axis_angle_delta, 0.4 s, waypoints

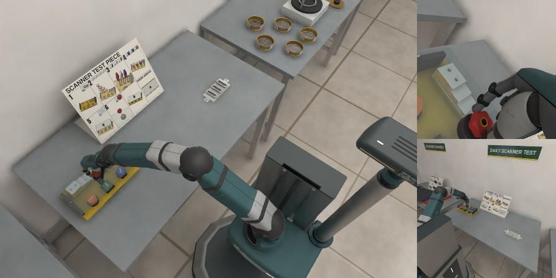R 259 -661 97, 0 0 -100, 27 -96 0, 7, tips 0 31 125, 29 62 126, 6 43 70. Base. Camera 479 13 1301, -45 -29 -85, -61 79 5

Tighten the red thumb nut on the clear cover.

position: 0.0 0.0 0.0; gripper: 0.0; thumb: 1.6 0.8 -0.3; index: -0.9 -0.6 -0.3; middle: 0.0 0.0 0.0
base: 0.0 0.0 0.0
